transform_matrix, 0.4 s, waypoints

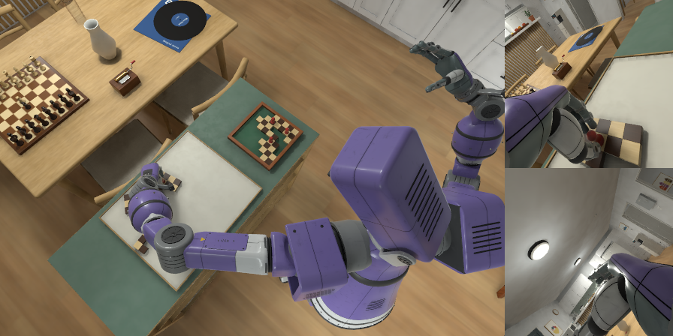R 414 -200 546, 0 99 16, 97 -4 24, 96, tips 15 -12 123, 21 106 124, 4 106 125, -13 107 122. L 411 612 50, -1 0 -100, -99 -10 1, 21, tips 15 -28 124, 24 -63 126, 6 -65 125, -10 -40 66. Base. Camera 5 338 1134, 34 -8 -94, -18 -98 2
right matrix: -0.243 0.970 0.003 0.414 -0.158 -0.043 0.987 -0.200 0.957 0.239 0.163 0.546; gripper: 0.096; thumb: 0.015 -0.012 0.123; index: 0.021 0.106 0.124; middle: 0.004 0.106 0.125; ring: -0.013 0.107 0.122
left matrix: 0.100 -0.995 -0.006 0.411 -0.995 -0.100 -0.004 0.612 0.004 0.006 -1.000 0.050; gripper: 0.021; thumb: 0.015 -0.028 0.124; index: 0.024 -0.063 0.126; middle: 0.006 -0.065 0.125; ring: -0.010 -0.040 0.066
base: 0.000 0.000 0.000

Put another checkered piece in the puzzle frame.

left gripper: 0.005; thumb: 0.015 -0.036 0.125; index: 0.024 -0.053 0.126; middle: 0.006 -0.056 0.126; ring: -0.010 -0.040 0.067
